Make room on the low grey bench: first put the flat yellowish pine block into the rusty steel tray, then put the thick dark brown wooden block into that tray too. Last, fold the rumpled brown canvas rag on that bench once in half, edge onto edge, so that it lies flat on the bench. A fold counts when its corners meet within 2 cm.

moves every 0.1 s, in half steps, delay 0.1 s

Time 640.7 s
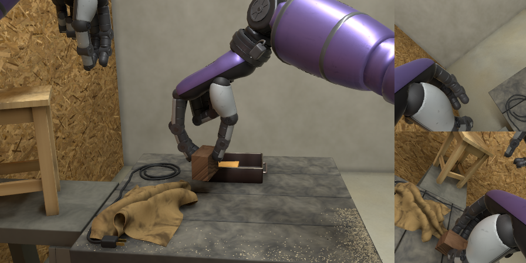C516 R504580489500600501407500537034t526550718i541610720m511611719r482575598l461573589e592529376 L435530522500600500486500401032t526448718i542389719m511389719r483430615l463431604e364530418

R565486562497484501500
R569494567498482499500
R569496567501482498500
R568496564501484498500
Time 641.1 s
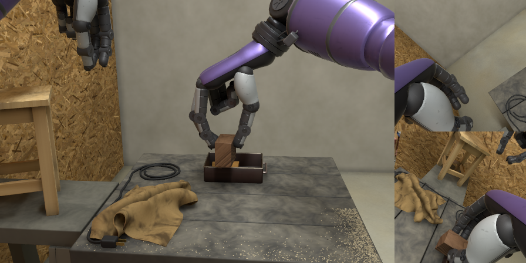C516 R517578502499600499403499523034t526550718i541610720m511611719r482575598l461573589e591519387 L435530522500600500486500401032t526448718i542389719m511389719r483430615l463431604e364530418

R565500561503486499500
R554510551503492497500
R543516538504498495500
R521510518
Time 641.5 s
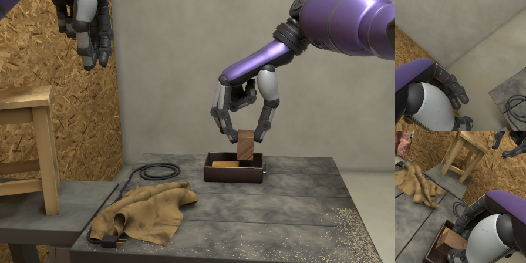C516 R530580515497600498401497513034t525550718i541610720m511611719r482575598l461573589e585508399 L435530522500600500486500401032t526448718i542389719m511389719r483430615l463431604e364530418

hold
R497498497505502493500
hold
R499504497
